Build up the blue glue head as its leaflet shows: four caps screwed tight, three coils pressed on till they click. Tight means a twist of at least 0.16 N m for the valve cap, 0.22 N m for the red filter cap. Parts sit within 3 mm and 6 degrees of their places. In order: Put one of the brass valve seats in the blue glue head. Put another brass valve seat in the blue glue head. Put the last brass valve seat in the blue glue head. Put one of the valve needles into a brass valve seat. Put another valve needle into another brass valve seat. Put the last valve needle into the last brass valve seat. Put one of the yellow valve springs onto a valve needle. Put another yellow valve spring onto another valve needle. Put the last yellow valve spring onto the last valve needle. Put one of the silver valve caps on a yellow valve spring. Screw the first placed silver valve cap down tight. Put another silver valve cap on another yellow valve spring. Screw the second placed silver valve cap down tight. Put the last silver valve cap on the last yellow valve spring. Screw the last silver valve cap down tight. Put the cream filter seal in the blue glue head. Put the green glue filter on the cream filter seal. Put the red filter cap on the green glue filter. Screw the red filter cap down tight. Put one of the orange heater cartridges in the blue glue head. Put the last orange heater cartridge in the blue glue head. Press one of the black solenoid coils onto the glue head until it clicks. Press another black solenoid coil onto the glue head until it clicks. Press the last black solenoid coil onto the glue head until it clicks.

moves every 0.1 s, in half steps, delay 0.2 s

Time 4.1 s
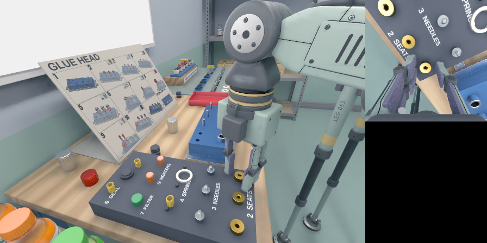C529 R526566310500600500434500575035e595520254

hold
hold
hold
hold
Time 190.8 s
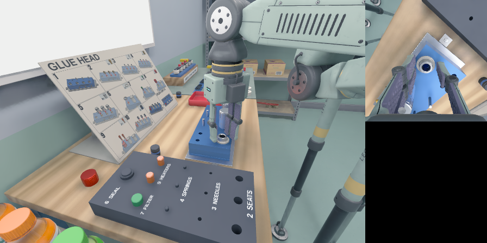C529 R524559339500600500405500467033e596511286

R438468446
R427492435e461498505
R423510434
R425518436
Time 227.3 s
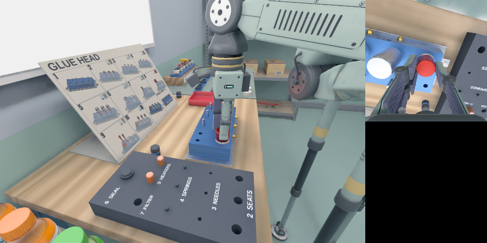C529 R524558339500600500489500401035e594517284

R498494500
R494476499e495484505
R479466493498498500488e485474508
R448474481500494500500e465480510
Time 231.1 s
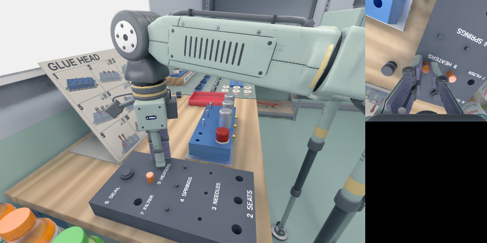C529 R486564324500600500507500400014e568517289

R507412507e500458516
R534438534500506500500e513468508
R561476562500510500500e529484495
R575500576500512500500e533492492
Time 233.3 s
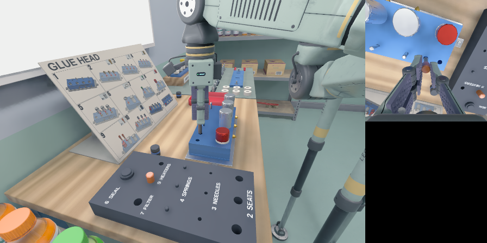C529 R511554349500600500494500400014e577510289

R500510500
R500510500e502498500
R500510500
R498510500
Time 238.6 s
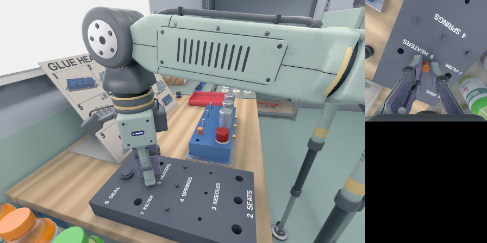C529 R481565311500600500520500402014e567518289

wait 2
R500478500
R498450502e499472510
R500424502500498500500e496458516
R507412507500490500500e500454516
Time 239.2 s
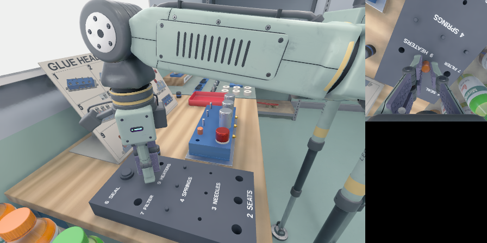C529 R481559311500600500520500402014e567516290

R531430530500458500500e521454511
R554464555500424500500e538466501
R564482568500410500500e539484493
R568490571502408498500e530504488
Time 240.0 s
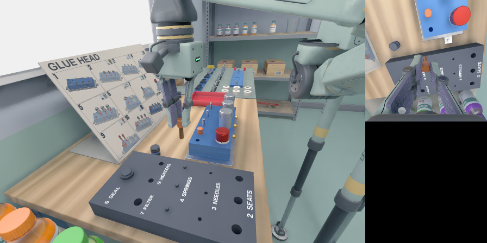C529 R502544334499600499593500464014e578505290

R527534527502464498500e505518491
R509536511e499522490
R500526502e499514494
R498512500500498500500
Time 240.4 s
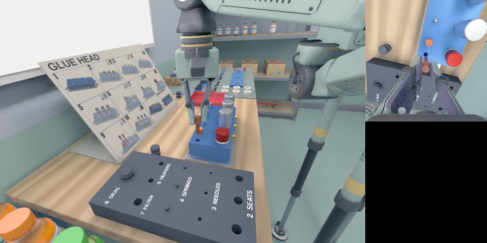C529 R509550341500600500600500493014e580508289

hold
hold
R500500500
R500504500
R500508500
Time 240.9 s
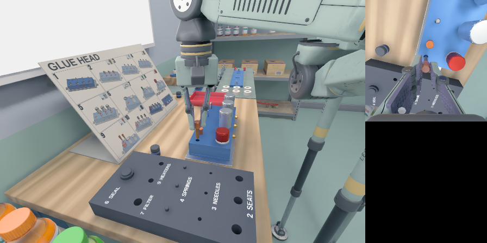C529 R508552341500600500600500494014e580508289

R500510500
R500510500
R500510500
R500510500
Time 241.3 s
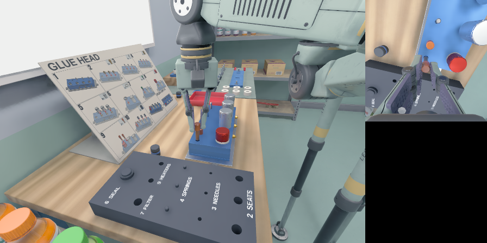C529 R508554341500600500600500494014e580509288

R500510500
R500510500
R500510500
R500510500
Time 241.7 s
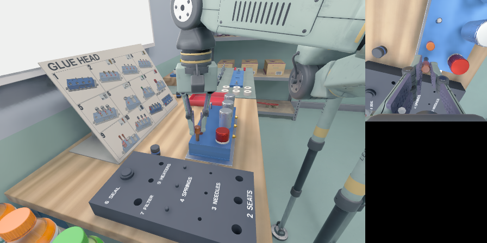C529 R508556341500600500600500494014e580511288

R500510500
R498510500
R498510502
R500510502e502498500
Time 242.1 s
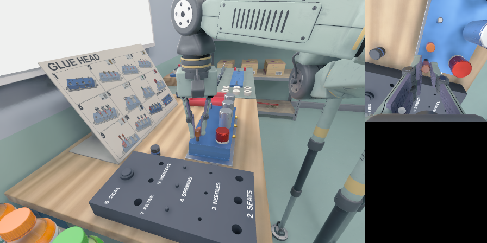C529 R508558341500600500600500494014e579512287

R500510502
R500510502
R500512502
R500510500
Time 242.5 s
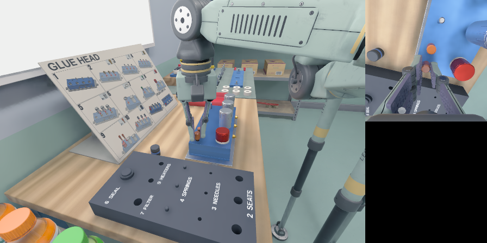C529 R508561341500600500600500494014e579512287

R498506500
hold
hold
R500500500
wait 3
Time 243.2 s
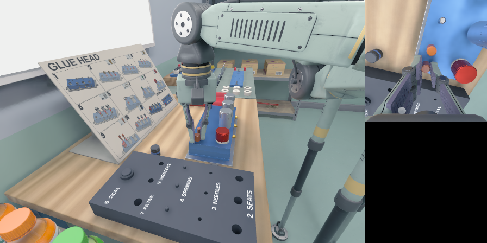C529 R508562341500600500600500494014e579513287

R500500500500500500514
R500500500500500500511
hold
hold
R498496500500500500514
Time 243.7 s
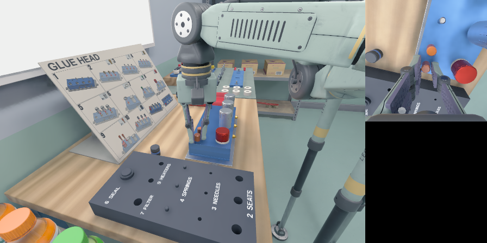C529 R508562341500600500600500494024e579513287

R498476500
R490462501
R455470507e462482515
R420488510e433488524
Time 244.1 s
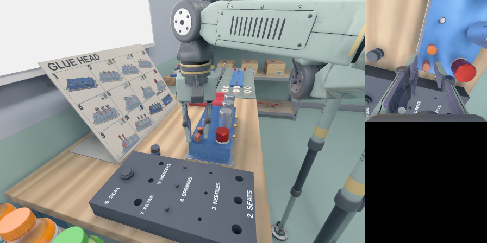C529 R508558341500600500600500494037e578511288

R402504512e420498528
R404518510e422506531
R416532508e435514524
R437540504e454518516
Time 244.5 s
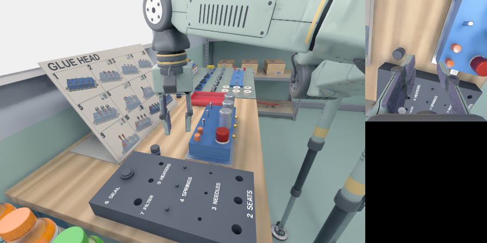C529 R491556343501600500600499494039e562510294

R464540502
R484536500
R494522499
R500508500
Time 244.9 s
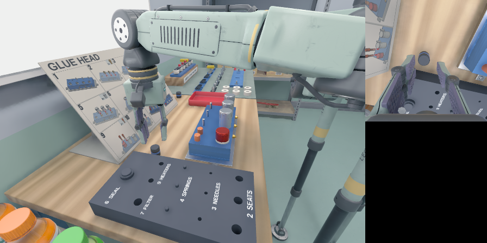C529 R479564344501600500600499494039e554514297

hold
R500502500
hold
hold
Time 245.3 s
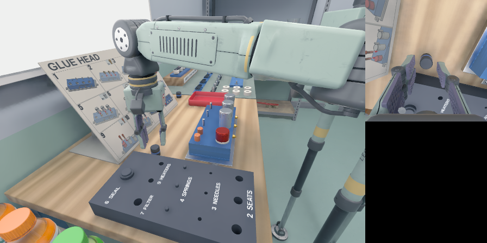C529 R479566344500600500600500494039e554515296

R500514498
R502526498
R502528498
R500522500
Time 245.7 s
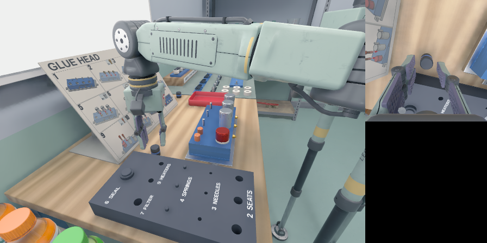C529 R479569344500600500600500494039e554517296

R498514500e500500500
R498508500
hold
hold
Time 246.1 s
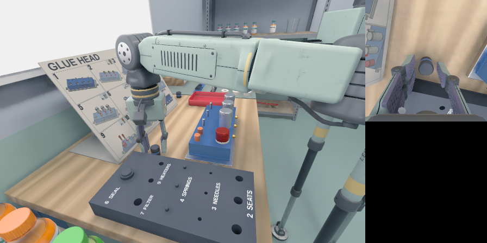C529 R479573344500600500600500494039e554518295

R500500500502500500476
hold
R500500500500500500500
hold
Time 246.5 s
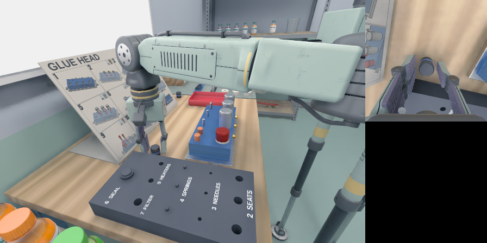C529 R479573344500600500600500494035e555518295

hold
hold
hold
hold
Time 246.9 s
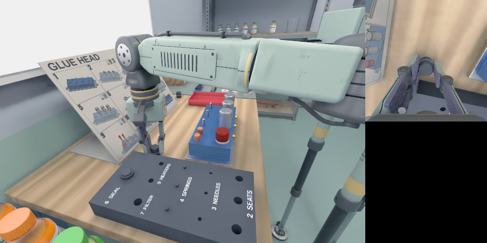C529 R479573344500600500600500494025e554518295

R504478502500498500500
R510454503500494500500
R529438512500490500500e518464502
R548432522500486500500e530456500
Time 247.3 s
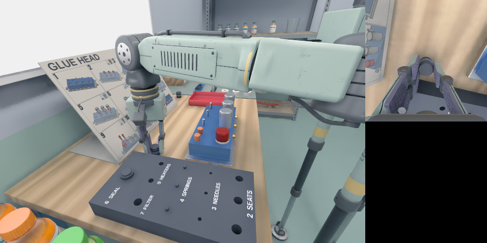C529 R479570344500600500600500495024e555516296

R567442528500486500500e539460497
R582454534500484498500e545466493
R588464537500484498500e545474491
R590468539500484498500e534498486
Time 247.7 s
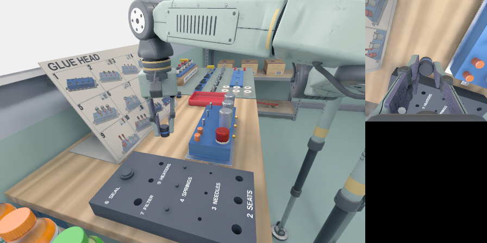C529 R491557349499600500600501505024e564507295

R582476536502486498500e524508487
R567488528502488496500
R548502522500492496500
R527512513500494498500
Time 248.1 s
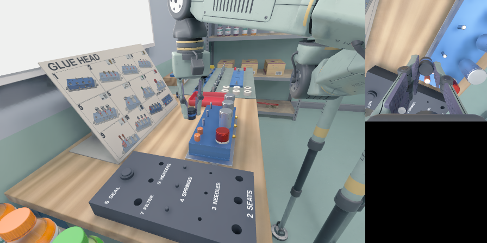C529 R509550357499600500599501517024e571506292

R511512507
R504508502
hold
hold
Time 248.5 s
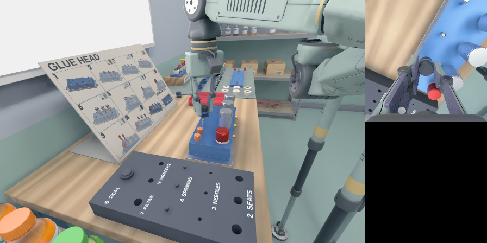C529 R515552360500600500598500520024e572506292

hold
R500502500
R500506498
R499508496
R498508498
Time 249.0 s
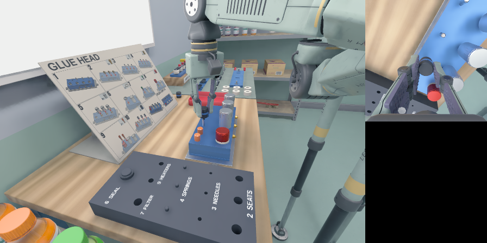C529 R515553360500600500598500520024e572507291

R500510500
R500512500
R498512500
R498512500
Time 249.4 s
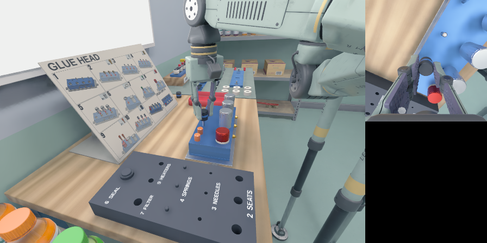C529 R515555359500600500598500520024e572508291

R498510500
R498510500e502498502
R498510500
R498510500
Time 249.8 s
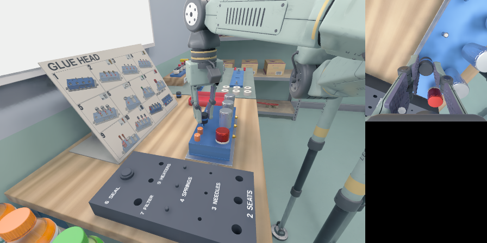C529 R515558359500600500598500520024e572509291

R498512500
R498512502
R498508502
hold
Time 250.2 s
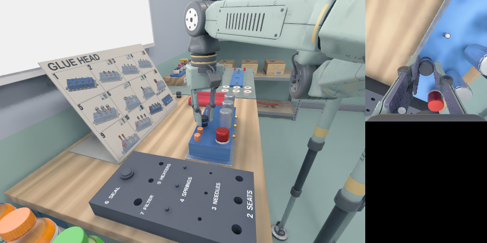C529 R515560359500600500598500520024e572510290

R496506501
hold
hold
R496502500
R496498500
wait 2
R500500500500500500500
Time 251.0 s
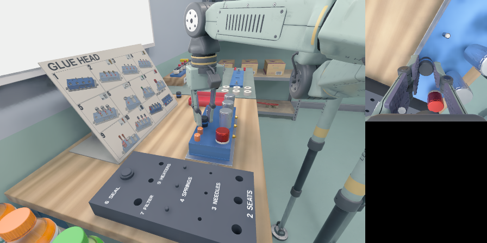C529 R515560359500600500598500520024e572510290

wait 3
R500500500500500500514
R500500500500500500511
hold
hold
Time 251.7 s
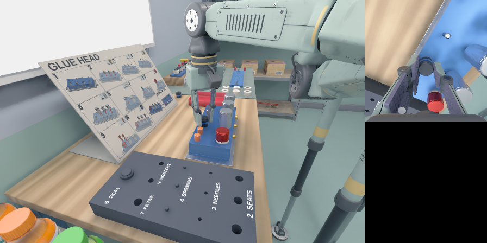C529 R515560359500600500598500520028e572510290

R498492500
R498468500
R497450512500500500504
R491448541500498500500
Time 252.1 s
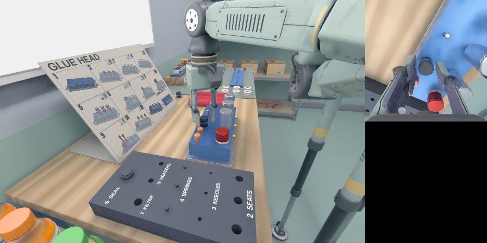C529 R515558359500600500598500520036e572509291

R485460573e429484536
R481486592500496500500
R478506598
R480516600500496500500e410502557
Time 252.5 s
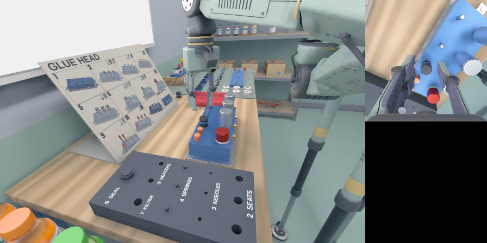C529 R512549370500600500598500521040e559504298

R477518602e410510561
R478518598502496500500e417512566
R478516600502496502500e417520572
R478518600500496502500e426514578
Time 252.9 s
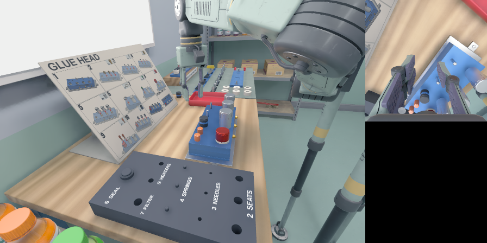C529 R507552393501600500597499524040e540505313

R477520602500496500500e437502585
R478520600502496500500e450498582
R478520600502496502500e453500585
R478520598502496502500e455514587
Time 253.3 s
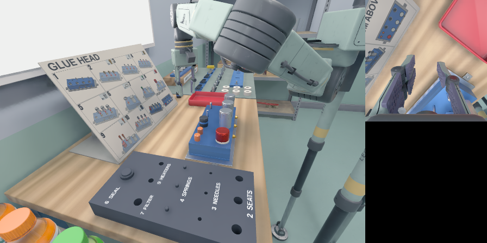C529 R502556415501600499596499527040e525506332

R478520600502496502500e453534591
R477518602502496502500
R478518598502496502500
R480518582
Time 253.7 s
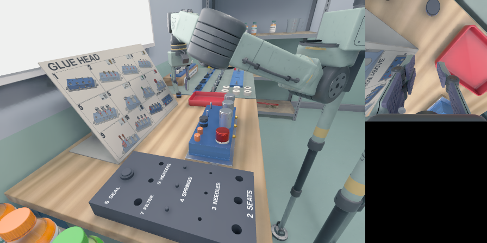C529 R498560437501600499595500530040e515511353

R484520565502498500500
R489524543502498500500
R493522525e498506520
R497512510
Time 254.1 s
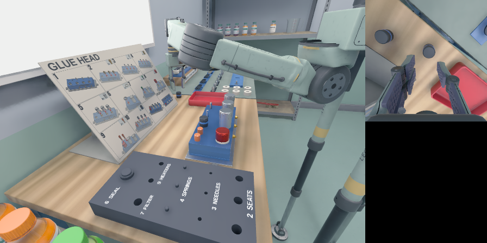C529 R494564454501600499595499532040e512514367

hold
hold
R500500500
hold
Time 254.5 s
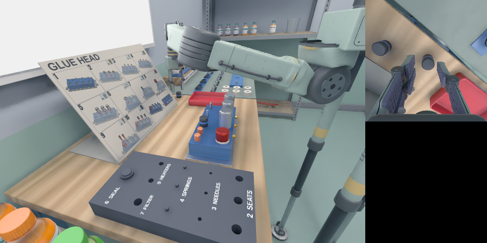C529 R494566456500600500595500532040e512514368

hold
R502514498
R506526499
R504528499
R500520500
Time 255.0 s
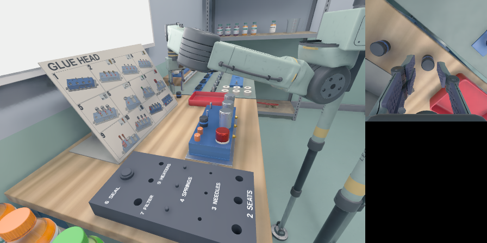C529 R494569456500600500595500532040e512516368

R500514500
R500508500
hold
hold
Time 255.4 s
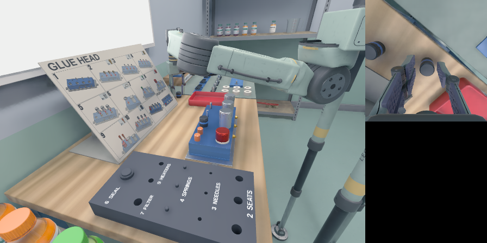C529 R494573456500600500595500532040e511518367

R500500500500500500476
hold
hold
hold
hold
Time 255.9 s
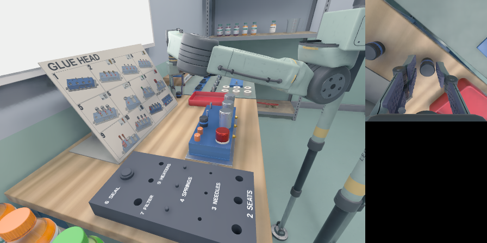C529 R494573456500600500595500532028e511518367

hold
hold
hold
R503478490
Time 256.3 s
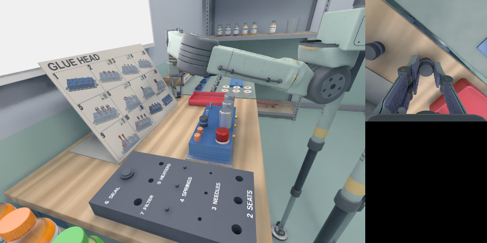C529 R494573456500600500595500532024e511518367

R509456475e509472477
R519450446e514468449
R528456419e520474422
R530464401e524482404
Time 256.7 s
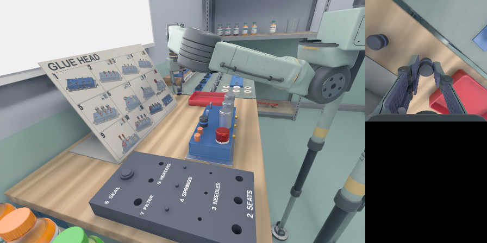C529 R496565450500600500595500532024e513513361

R531474399e528490405
R531478395e536492402
R531478395e542496404
R531478397e546500407
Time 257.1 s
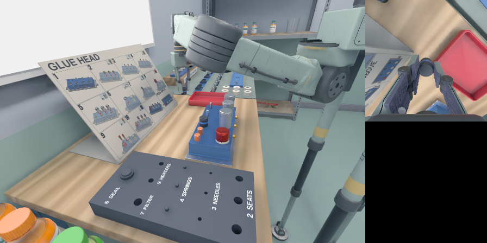C529 R503559428499600501595500532024e520510339

R529480397e551504410
R531478393e559506411
R532474391e565510413
R533474395e568514420
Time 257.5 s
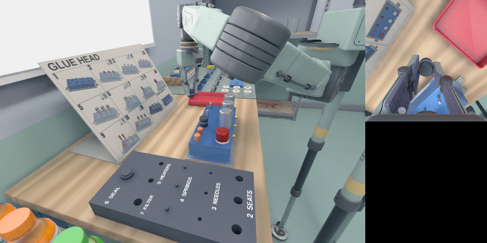C529 R510554405499600501595500532024e531511318

R531476399e572514426
R527484409e583496434
R524496420e579494445
R517508444e555506462
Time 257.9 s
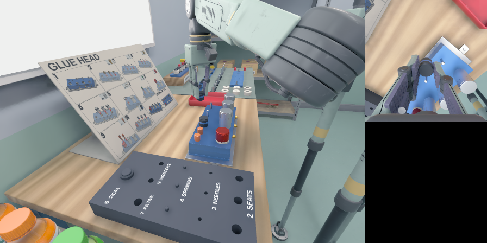C529 R517549383500600501595500532024e548512301

R508518467
R502516486
R500508496
hold
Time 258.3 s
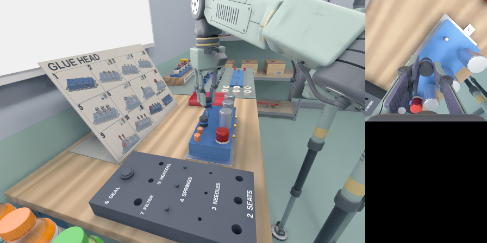C529 R519552374500600500595500532024e556515295

hold
R500500500
R502504500
R504508500
R504510499
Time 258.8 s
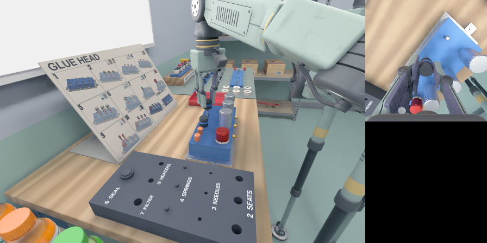C529 R519553374500600500595500532024e556515295

R502510498
R500510500
R500510500
R500510500
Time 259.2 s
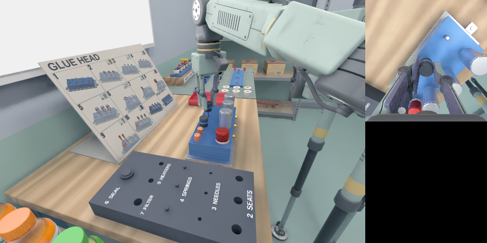C529 R520555374500600500595500532024e556516295

R500510500
R500510500
R500510500
R500510500
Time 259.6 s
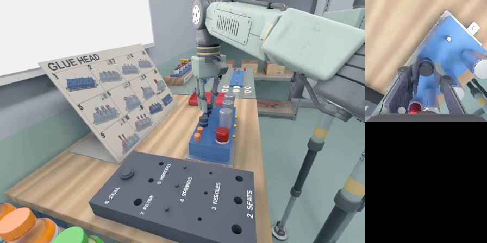C529 R520557374500600500595500532024e556518294

R500510500
R500510500
R500510500
hold
